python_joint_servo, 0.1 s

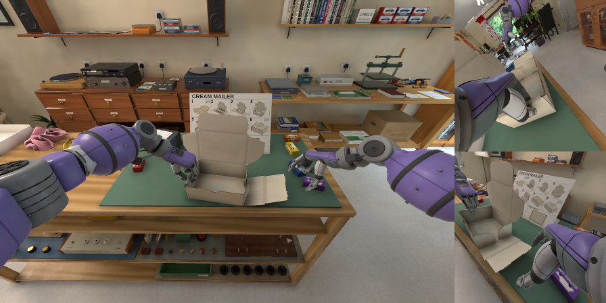R joints 70 57 -52 83 96 -52 -3, 552 -241 947, -13 41 -90, 93 36 2, 51, tips 15 2 124, 15 92 126, 7 44 74, -10 41 66. L joints 93 30 -83 49 123 -69 -84, 582 138 907, 0 -10 -100, 0 100 -10, 0, tips 16 -39 123, 16 -57 124, 6 -45 63, -10 -43 55. Torso joints 471. Base. Head 0 38. Camera 153 0 1372, 79 0 -62, 0 -100 0
right.servo_j([1.223, 0.995, -0.914, 1.457, 1.683, -0.901, -0.051])
right.gripper.move(0.051)
right.move_thumb(0.015, 0.002, 0.124)
right.move_index(0.015, 0.092, 0.126)
right.move_middle(0.007, 0.044, 0.074)
right.move_ring(-0.010, 0.041, 0.066)
left.servo_j([1.623, 0.525, -1.445, 0.851, 2.147, -1.200, -1.475])
left.gripper.move(0.000)
left.move_thumb(0.016, -0.039, 0.123)
left.move_index(0.016, -0.057, 0.124)
left.move_middle(0.006, -0.045, 0.063)
left.move_ring(-0.010, -0.043, 0.055)
torso.move(0.471)
base.move(0.000, 0.000, 0.000)
head.move(0.001, 0.664)

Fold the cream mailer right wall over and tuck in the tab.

right.servo_j([1.112, 1.036, -0.932, 1.505, 1.586, -0.721, 0.205])
right.move_middle(0.007, 0.043, 0.075)
right.move_ring(-0.010, 0.041, 0.065)
left.servo_j([1.607, 0.584, -1.441, 0.966, 2.139, -1.157, -1.425])
left.move_thumb(0.021, -0.073, 0.104)
left.move_index(0.023, -0.023, 0.104)
left.move_ring(-0.010, -0.042, 0.056)
head.move(-0.001, 0.664)
